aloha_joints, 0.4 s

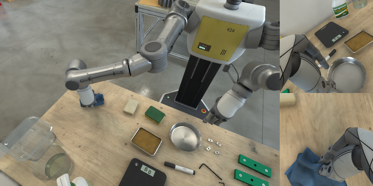R joints 93 10 118 63 -86 -82 -102, 635 -485 53, -31 -34 -89, 63 62 -46, 0, tips 17 42 135, 26 56 136, 7 56 135, -11 52 132. L joints 100 63 -85 118 -106 57 -104, 550 71 193, -3 -17 -99, -98 21 0, 17, tips 15 -28 134, 16 -74 136, 7 -47 80, -11 -43 71. Torso joints 735. Camera 948 -49 759, -54 -26 -80, -44 90 1
[1.744, 1.102, -1.488, 2.052, -1.856, 1.001, -1.817, 0.16, 0.015, -0.028, 0.134, 0.016, -0.074, 0.136, 0.007, -0.047, 0.080, -0.011, -0.043, 0.071, 1.629, 0.175, 2.058, 1.103, -1.495, -1.428, -1.772, 0.00, 0.017, 0.042, 0.135, 0.026, 0.056, 0.136, 0.007, 0.056, 0.135, -0.011, 0.052, 0.132, 0.735]

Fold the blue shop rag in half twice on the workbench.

[1.744, 1.102, -1.488, 2.052, -1.856, 1.001, -1.817, 0.16, 0.015, -0.028, 0.134, 0.016, -0.073, 0.136, 0.007, -0.047, 0.080, -0.011, -0.043, 0.072, 1.713, 0.309, 2.129, 1.231, -1.362, -1.525, -1.972, 0.00, 0.022, 0.078, 0.117, 0.020, 0.035, 0.126, 0.006, 0.045, 0.130, -0.011, 0.052, 0.131, 0.735]
